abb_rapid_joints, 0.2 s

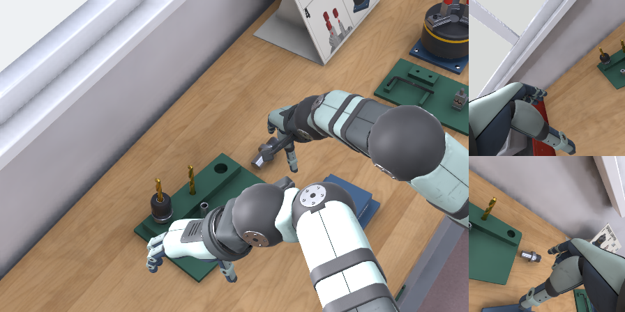R joints 138 -12 -37 109 -11 -5 37, 511 -409 150, -2 -2 -100, 68 -73 0, 59, tips 12 -10 104, 13 88 104, 5 36 62, -8 32 57. L joints 152 -2 58 84 60 -28 -4, 509 -18 347, 0 0 -100, -100 0 0, 81, tips 13 10 103, 18 -89 104, 3 -89 105, -11 -90 102. Torso joints 730. Base. Camera 258 470 1229, 23 -59 -77, -94 -35 -1
T_ROB_R: MoveAbsJ [137.7,-11.6,-36.7,109.1,-10.7,-5.3,37.2], vmax, fine, tool0;
T_ROB_R: g_MoveTo 59.0;
T_ROB_R: Set_thumb [12.4,-9.5,103.5];
T_ROB_R: Set_index [12.9,87.9,104.2];
T_ROB_R: Set_middle [5.0,36.3,62.3];
T_ROB_R: Set_ring [-8.2,32.5,57.2];
T_ROB_L: MoveAbsJ [152.4,-1.7,58.4,83.9,60.3,-28.4,-4.0], vmax, fine, tool0;
T_ROB_L: g_MoveTo 80.6;
T_ROB_L: Set_thumb [12.6,10.3,103.3];
T_ROB_L: Set_index [17.8,-89.0,104.3];
T_ROB_L: Set_middle [3.3,-89.5,105.3];
T_ROB_L: Set_ring [-10.6,-90.1,102.1];
Set_torso [730.0];
Set_base [0.0,0.0,0.0];

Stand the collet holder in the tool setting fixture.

T_ROB_R: MoveAbsJ [137.9,-10.9,-36.9,109.4,-11.2,-4.3,36.5], vmax, fine, tool0;
T_ROB_R: g_MoveTo 55.2;
T_ROB_R: Set_thumb [12.4,-5.5,104.5];
T_ROB_R: Set_index [12.9,82.9,105.2];
T_ROB_R: Set_middle [4.9,36.2,62.1];
T_ROB_R: Set_ring [-8.0,33.8,55.7];
Set_base [0.1,0.0,0.0];
